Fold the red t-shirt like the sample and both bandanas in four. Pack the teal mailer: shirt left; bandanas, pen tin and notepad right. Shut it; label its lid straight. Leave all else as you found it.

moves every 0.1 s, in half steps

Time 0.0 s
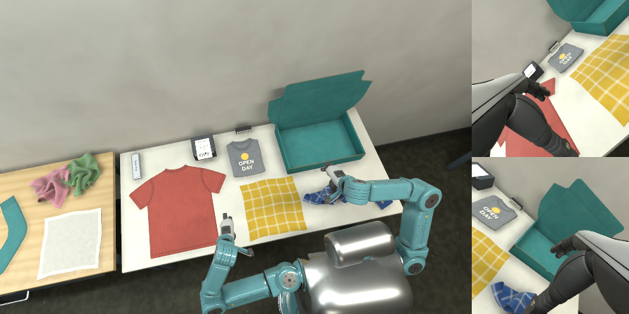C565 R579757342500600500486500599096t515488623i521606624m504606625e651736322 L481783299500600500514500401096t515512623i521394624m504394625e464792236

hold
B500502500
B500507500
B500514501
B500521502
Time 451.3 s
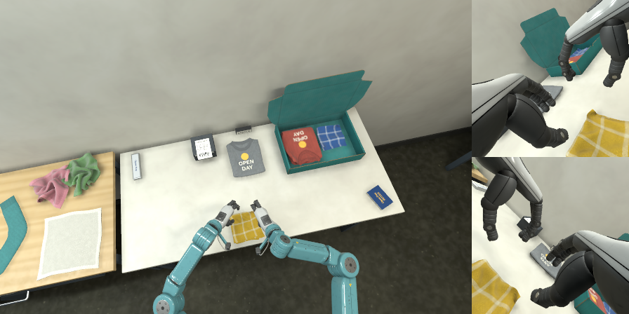C565 R510799320481591537465458584059t515510624i521584625m504584625e593793268 L484801321530594519466529410044t515483624i521424625m504424625e423787233

R540506443520484507500 L512518487491508515500
R537508442520482507500 L514520486489508515500
R533510442521482509500e573528473 L513522488490508517500
R526512442521484509500e566526471 L513524490490508517500
R517516441522486511500 L513524490491508515500
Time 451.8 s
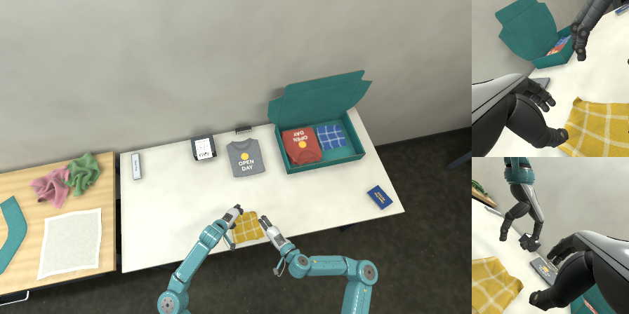C565 R518801305468580551458440568063t515508624i521586625m504586625e612802262 L487807317517598509456515411044t515483624i521424625m504424625e428785236

R512520444523488514500 L515524490493510514500
R509526442526490516500 L516528491494512513500
R509532442526492517500 L519530493494512513500
R508538445525492520500 L520530492494512513500
R508542449525492520500 L519530493496514512500
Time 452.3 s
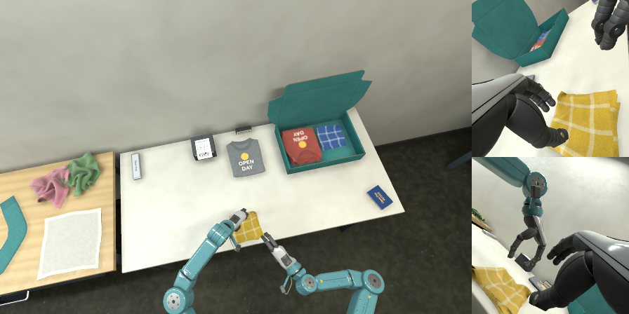C565 R520808290451559564465420548064t515508624i521586625m504586625e623817252 L492815315505600502446505416044t515483624i521424625m504424625e433786238

R506546457525492518500e530562445 L516532496496512510500
R504548462524494516500e522558443 L512532497495510509500
R502552467521496515500e512560445 L510530498498508505500
R500558472516498513500e503560449 L508528499501506502500
R495562478513500512500e497556454 L506528500500504500500
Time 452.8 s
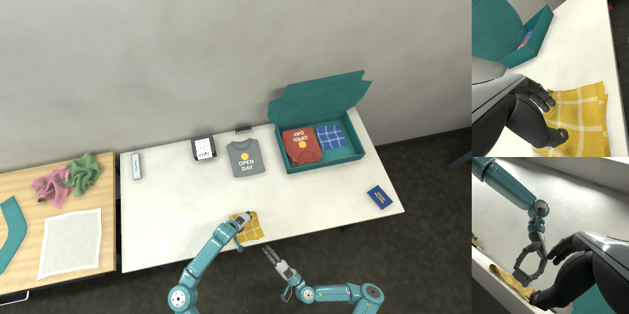C565 R521822281442540571475408531064t515508624i521587625m504586625e628833237 L494823314500600500439500421044t515483624i521424625m504424625e436789240

R494560481513500510500 L504526499500502500500
R494550485512500508500 L502520499500502500500
R494538491509500505500 L500514500500502500500
R497522497 L500508500
hold
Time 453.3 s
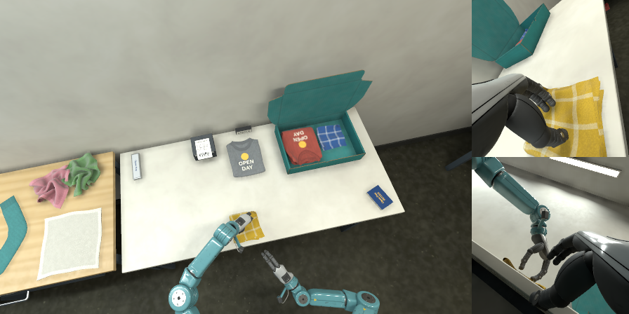C565 R519832279440531573480405524064t515508624i521587625m504586625e626842229 L495827314500600500438500422044t515483624i521424625m504424625e436791240

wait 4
R503498501
hold
hold
hold
L500504500
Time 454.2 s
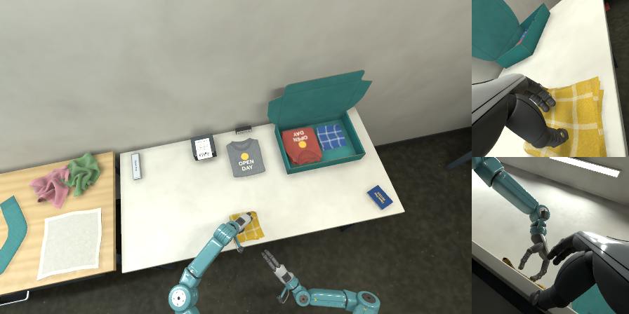C565 R520831279440531573480405524064t515508624i521587625m504586625e626842229 L495827314500600500438500422044t515483624i521424625m504424625e436791240

L500506500
L500508500
L500508500
L500508500
L500508500
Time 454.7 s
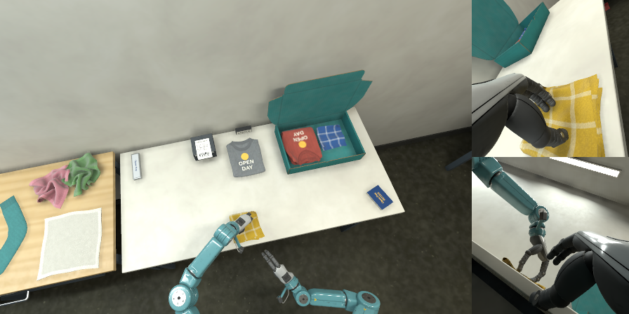C565 R520831279440531573480405524064t515508624i521587625m504586625e626842229 L495829314500600500438500422044t515483624i521424625m504424625e436793240

hold
hold
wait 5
L502502499
L502504499
L500506500
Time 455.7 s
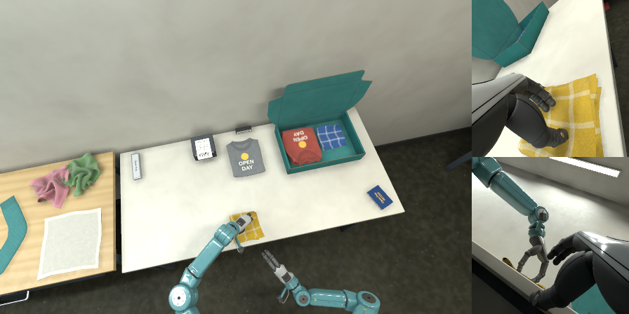C565 R520831279440531573480405524064t515508624i521587625m504586625e626842229 L495830314500600500438500422044t515483624i521424625m504424625e436793240

hold
L500500500
hold
L500500500
L500502500
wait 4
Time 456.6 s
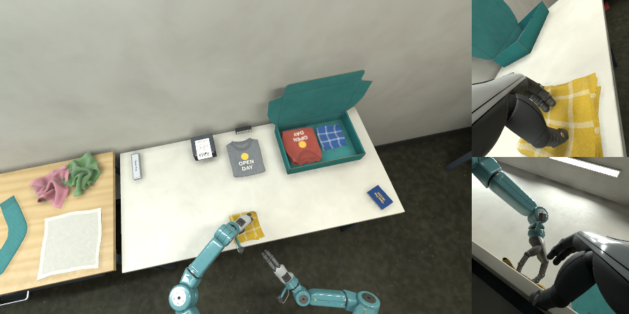C565 R520831279440531573480405524064t515508624i521587625m504586625e626842229 L495830314500600500438500422044t515483624i521424625m504424625e436793240

L500502496
L503502490
L503502486
L503502481
L504502479
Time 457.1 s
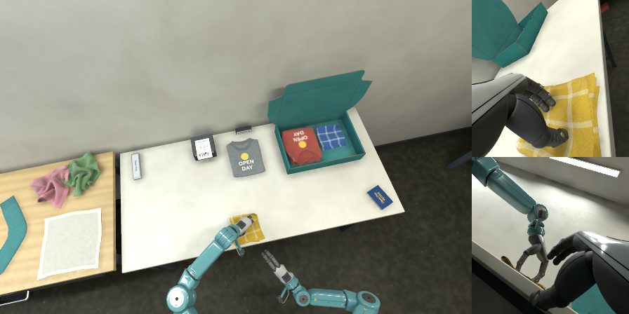C565 R520831279440531573480405524064t515508624i521587625m504586625e626842229 L496831310500600500438500422044t515483624i521424625m504424625e434794239

L505502476
L505502476
L505502474
L505502474
L505502476
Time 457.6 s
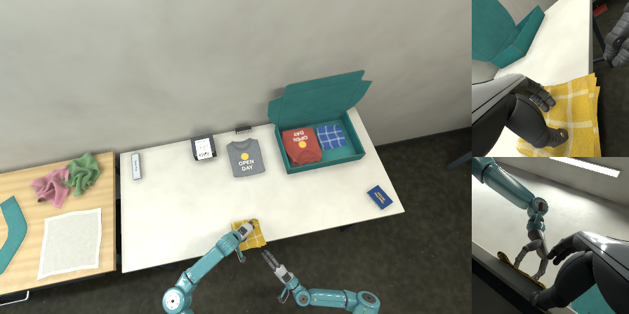C565 R520831279440531573480405524064t515508624i521587625m504586625e626842229 L497831304500600500438500422044t515483624i521423625m504424625e430794237

L504502479m500499501
L503502481
L502502484t500500501
L503502490i499501500
hold
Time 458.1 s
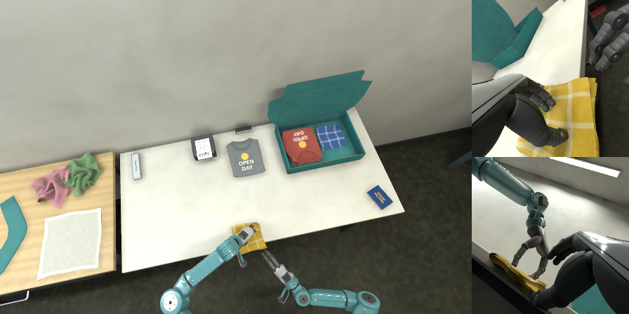C565 R520831279440531573480405524064t515508624i521587625m504586625e626842229 L498830300500600500438500422044t515483625i521424625m504423626e427794236

Li500501501
Lt500500499
Li501500500m500501500
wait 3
Lm501500500
hold
R495502504 Li500499500
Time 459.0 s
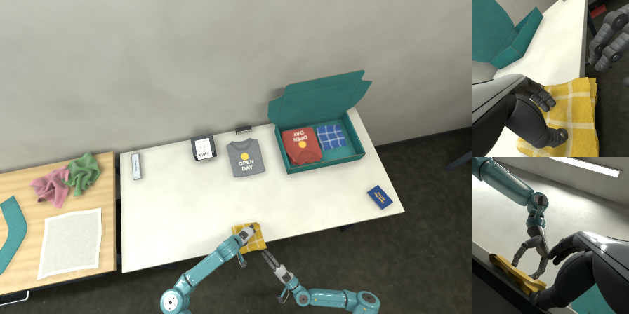C565 R519831279440531573480405524064t515508624i521587625m504586625e626842229 L498831300500600500438500422044t515483624i521424625m505424625e427794236

R489510511
R483514518
R482514520
R483512522 Lm499500500
R480510521 Li499500500
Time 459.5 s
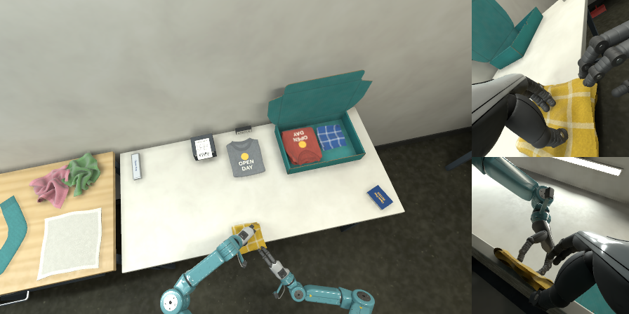C565 R515835284440531573480405524064t515508624i521587625m504586625e622844231 L498831300500600500438500422044t515483624i521424625m504424625e427794236

R480508521
R481506523e479502517
R482504525
R482502525
R485500528
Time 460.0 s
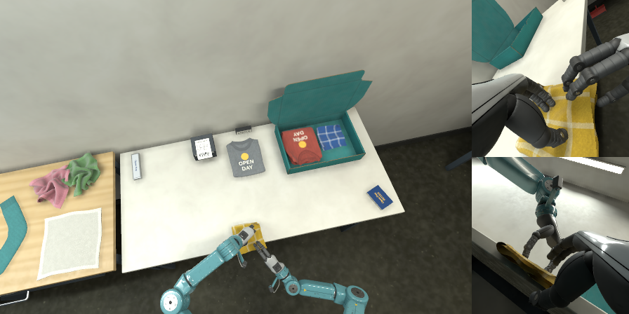C565 R510836290440531573480405524064t515508624i521587625m504586625e616845235 L498831300500600500438500422044t515483624i520424625m504424625e427795236

R485500532 Li501499500
R489498530
R491492521
R497488508
R502482495
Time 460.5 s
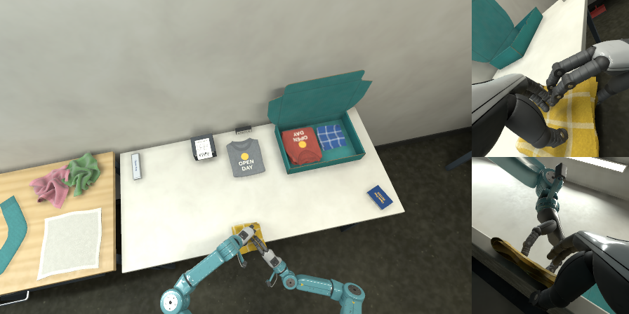C565 R508834295440531573480405524064t515508624i521587625m504586625e613845238 L498831300500600500438500422044t515483624i521423625m504424625e427795236

R503476486
R503472486e507488506
R501470491e504486511 Lm501499500
R501472497e503488512
R499478503
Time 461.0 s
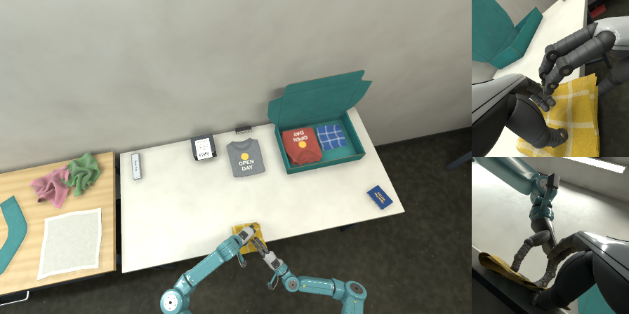C565 R508827293440531573480405524064t515507624i521587625m504586625e614843240 L498831300500600500438500422044t515483624i521423625m505423625e427794236

R499488503 L500502500i500500501m500500501
R500496500
hold
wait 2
R500504500t500506500i500494500m500495500 Li499500499
R502506499t500512500i500488500m500489500 Lm499500500
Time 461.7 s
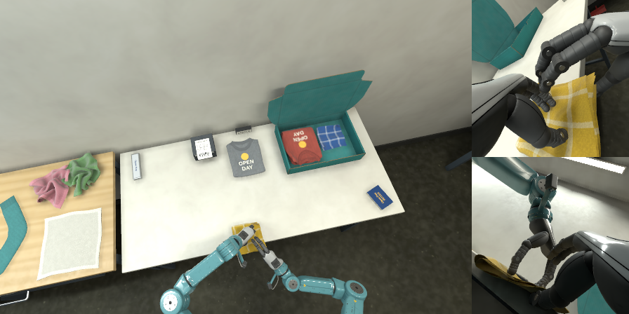C565 R508826293440531573480405524063t515508624i521586625m504586625e614842240 L498830300500600500438500422044t515483624i521424626m504424626e427794236

R502508499t500513500i500487500m500488500
R502506499t500511500i500488500m500488500
R502506499t500510500i500489500m500488500
R500506500t499509500i500489500m500488500 Li501500500
R500506500t499510500i500494500m500494500 Lm500499500
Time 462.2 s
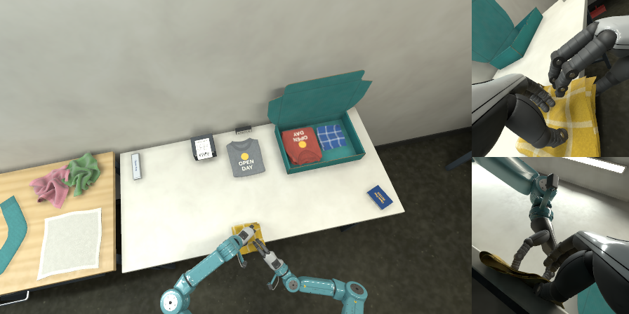C565 R509827292440532573480405524029t516522625i521567625m504567626e615843239 L498831300500600500438500422044t515483624i521424625m504424625e427795236

R501504502t499510500i500496500m500494500
R501504502t500504499m500498499 Lm501499500
R501504502t501514496i499491498m500493498
R501506502t501523492i499484495m500490497
R501506502t502524491i499484494m500490497
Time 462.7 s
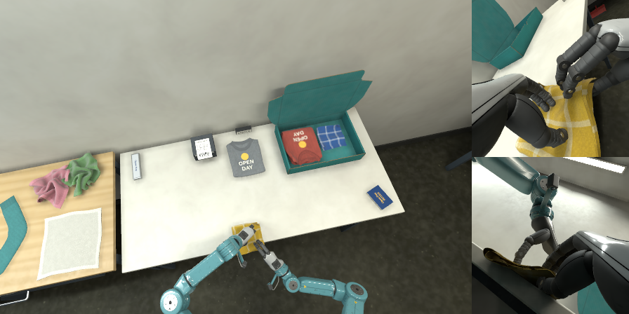C565 R509829292440531573480405524005t516537622i521556623m504558624e615843238 L498831300500600500438500422044t515482624i521424625m504423625e427794236

R500506500t501515494i500490496
R502506499t500506499i500495499m500498500
R501506497t500499501i500499501m500501501 Li500499501
R502506499t499498501m500500501
R502506499t499498501 Lm500500501
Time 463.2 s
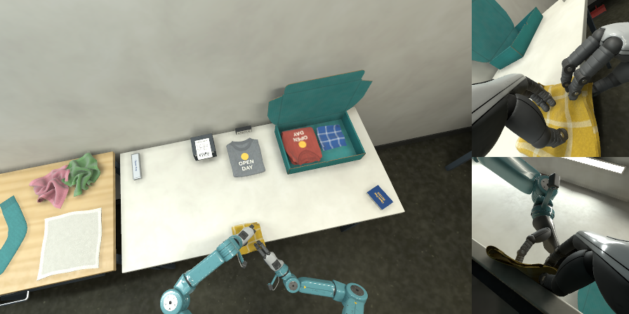C565 R509830292440531573480405524002t516538622i521554624m504555624e615844237 L498831300500600500438500422044t515482624i521424626m504423625e427794236

R502506499t499498501
Rt500498501i500501501
Rt500498501 Lm499500500
Rm500500501
Rt500497501
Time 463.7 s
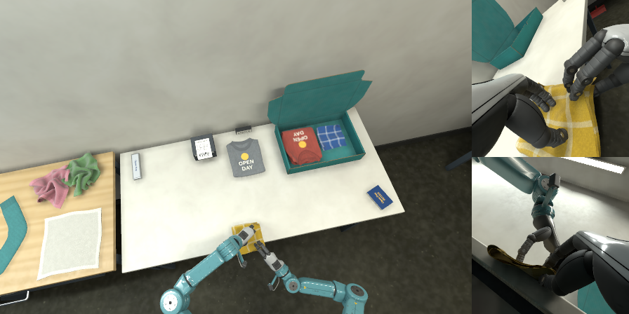C565 R510831291440531573480405524003t516537623i521555625m504555625e615844237 L498830300500600500438500422044t515482624i521424626m504424626e427794236

Li499499500
Rm500499500
Li500499499
Rt500499501i500499500
Rt500501500i500498499m500498499
R500504500 Lm501500500
Ri500498500 Li500501500
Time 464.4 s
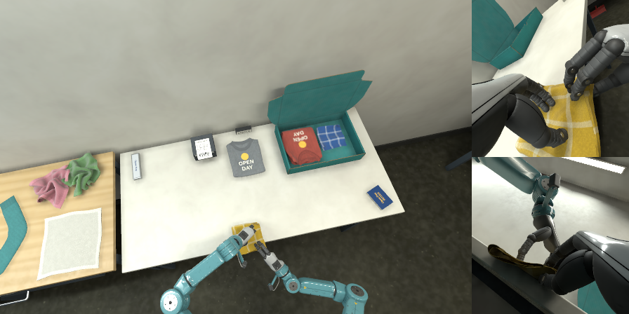C565 R510831291440531573480405524001t516538623i521554625m504553625e615844237 L498831300500600500438500422044t515482624i521423625m504424625e427795236

R500504500i500498500
R500504500
R500504500t500501500 Li500500501
R502504499
Rm500499500
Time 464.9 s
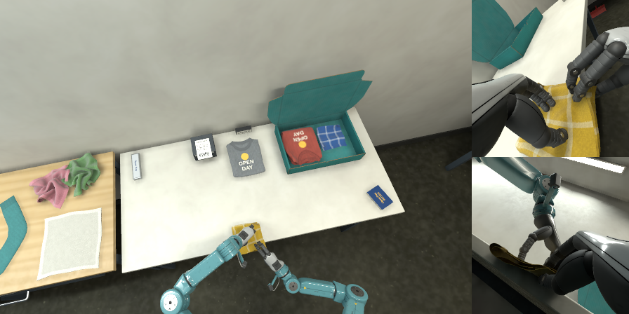C565 R510832291440531573480405524001t515537624i521553625m504553625e615845236 L498831300500600500438500422044t515482624i521424626m504424625e427794236

Rt500502499i500498499
Rm501498500
Rt500503499
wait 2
Ri500497499
Lm499500500
Rt500504499
Li501500499
hold
L498498501500500500500t500503500i501497499m500497500
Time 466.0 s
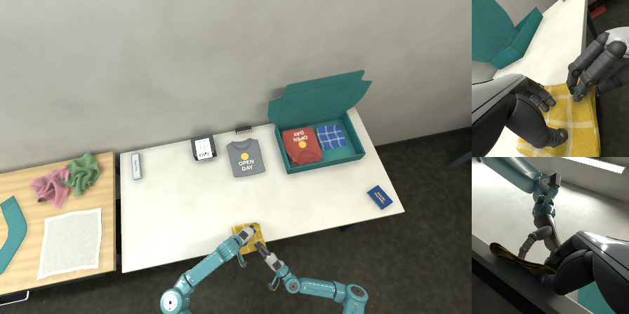C565 R510832291440531573480405524000t516537624i521553625m505552625e616845236 L498831300500600500438500422044t515483624i522424625m504424625e427795236

L495472498503498497500t500509500i500490500m500490500
Rt500505499 L491446495510494494500t500514500i500485500m500483499
L489446489515492490500t500513501m501487500
Ri500496499m500498499 L486462486521492487500t500508500i499493500
L482474483524492486500m500499500
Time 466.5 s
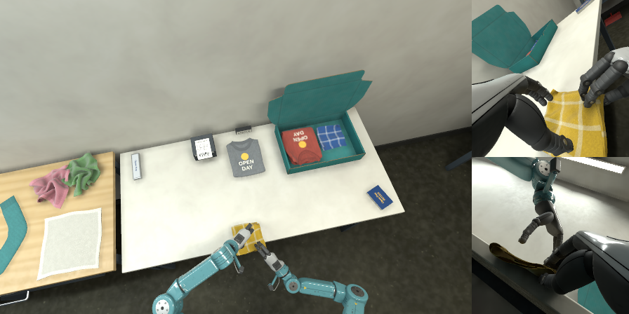C565 R510832291440531573480405524000t516537624i521553625m505552625e616845236 L495820298508599514443516419074t515497624i521409625m504408625e421793232

Rt500506499m500497499 L481478480526490483500
Rt500506498 L481480475526490483500m500501500
Ri499495498 L481484473526492485500
Rt500507497i499494498m500496498 L481486473526492485500
Rt500507498 L480490471526490483500e460526456
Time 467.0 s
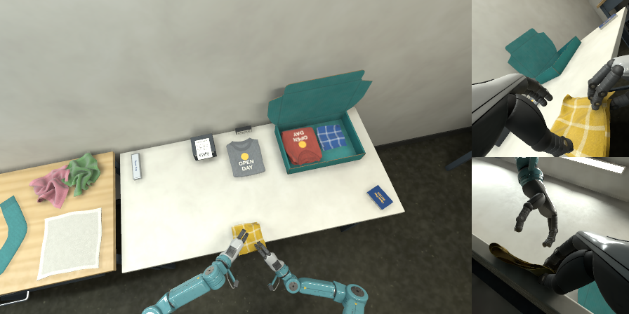C565 R510832291440531573480405524000t516537624i521552625m504552625e616845236 L490815292520590538455543422074t515497624i521408625m504409625e409799221

L482492471526490483500
Rt500508498 L484496470526492485500
L486498471526492485500
L490502470526490485500
L492508469526490485500
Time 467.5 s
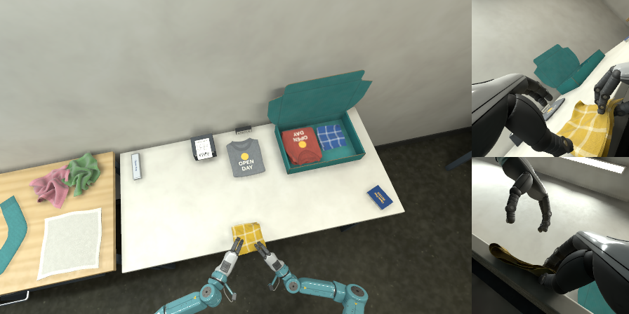C565 R510832291440531573480405524000t516537624i521552625m504552625e616845236 L487813285528574561469567432074t515497624i521408625m504409625e402809209

L493514466529492486500
L494524464530492488500
L498532462530492490500
L497538467530492490500
L499544470530492488500
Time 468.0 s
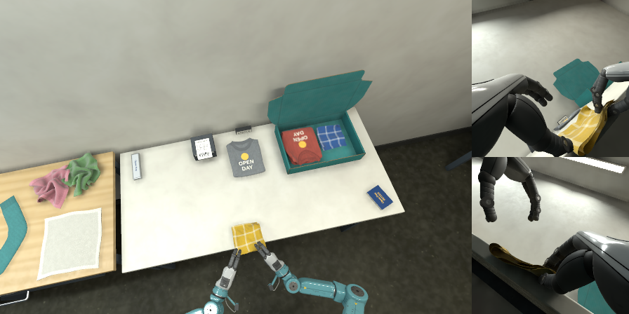C565 R510832291440531573480405524000t516537624i521552625m504552625e616845236 L486820276530552580482585451074t515497624i521408625m504409625e402829195

L500548478528492489500e528574437
L501552491527492491500e538568444
L504560505525492492500e546568453
L506564515521492494500
L511546522
